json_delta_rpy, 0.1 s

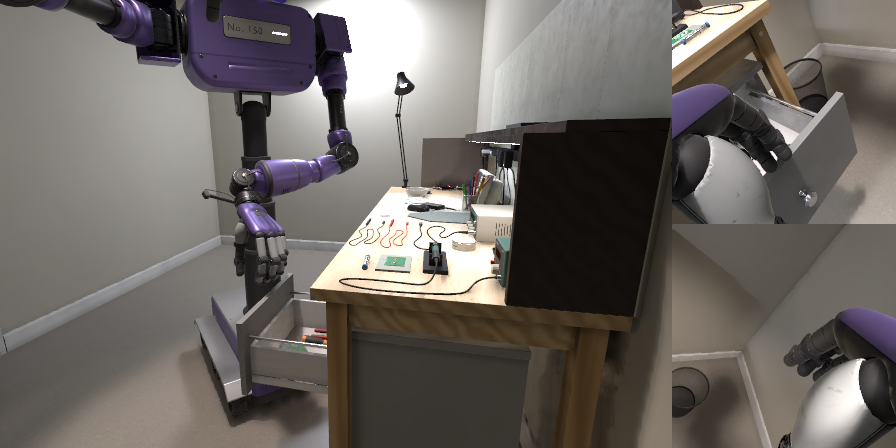R 831 -312 939, 0 0 -100, 100 0 0, 168, tips 26 -18 216, 37 182 218, 7 183 219, -22 184 213, -49 181 180. L 445 -187 246, 9 -20 -98, -96 -28 -3, 94, tips 26 -21 218, 37 -143 220, 7 -140 220, -22 -141 213, -48 -145 192. Camera 1567 -517 674, -84 50 -23, 51 86 -1

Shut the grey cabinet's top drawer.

{"left": {"position": {"x": -22.2, "y": -8.3, "z": -2.2}, "rotation": {"roll": -0.2, "pitch": 0.0, "yaw": 2.0}, "grip": 0.52, "thumb": {"thumb_x": 0.0, "thumb_y": -1.4, "thumb_z": 0.0}, "index": {"index_x": 0.0, "index_y": 1.2, "index_z": 0.0}, "ring": {"ring_x": 0.0, "ring_y": 1.2, "ring_z": 0.0}, "little": {"little_x": 0.0, "little_y": 1.7, "little_z": 0.0}}}
